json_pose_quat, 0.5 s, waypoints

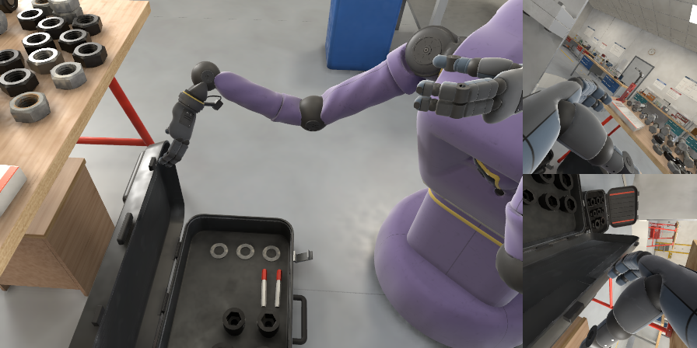R 681 -638 604, 50 -50 -71, 60 79 -14, 83, tips 17 -11 104, 26 92 107, 7 92 107. L 550 -97 1021, 36 -92 -15, -93 -35 -10, 83, tips 17 11 104, 26 -92 107, 7 -92 107. Camera 982 74 1296, -44 -51 -74, -75 66 0
{"right": {"position": [0.681, -0.638, 0.604], "rotation": [0.336, 0.268, 0.885, -0.180], "gripper": 0.083, "thumb": [0.017, -0.011, 0.104], "index": [0.026, 0.092, 0.107], "middle": [0.007, 0.092, 0.107]}, "left": {"position": [0.550, -0.097, 1.021], "rotation": [0.337, 0.606, -0.459, 0.556], "gripper": 0.083, "thumb": [0.017, 0.011, 0.104], "index": [0.026, -0.092, 0.107], "middle": [0.007, -0.092, 0.107]}}

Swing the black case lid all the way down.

{"right": {"position": [0.695, -0.654, 0.568], "gripper": 0.063, "thumb": [0.017, 0.000, 0.105], "index": [0.026, 0.078, 0.107], "middle": [0.007, 0.078, 0.107]}, "left": {"rotation": [0.337, 0.605, -0.459, 0.556]}}
